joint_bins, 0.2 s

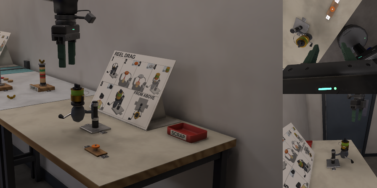R joints -19 28 69 0 83 53, 564 102 292, -1 0 -100, -57 -82 0, 60. Torso joints 488. Camera 364 -1087 469, 35 91 -23, 93 -36 1

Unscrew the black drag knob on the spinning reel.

127 129 127 128 128 133 132 128
